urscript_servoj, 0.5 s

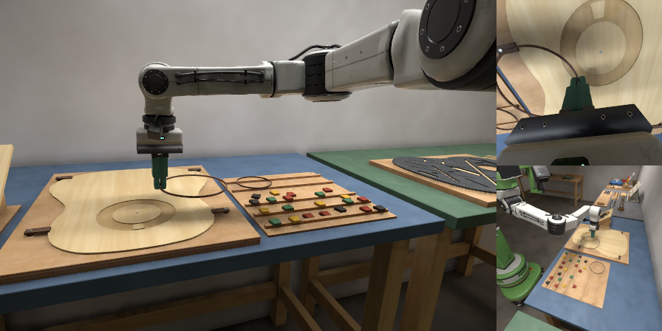R joints 22 84 -94 98 83 -85 81, 861 200 60, 0 3 -100, 8 100 3, 3. Torso joints 424. Base. Camera 167 315 295, 87 -42 -27, -43 -90 4
servoj([0.3803, 1.4585, -1.6429, 1.7127, 1.4514, -1.4891, 1.4221])
rq_move(246)
set_torso([0.424])
set_base([0.000, 0.000, 0.0000])

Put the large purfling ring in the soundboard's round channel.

servoj([0.1405, 1.4389, -1.6358, 1.5961, 1.4402, -1.4743, 1.5463])
rq_move(255)
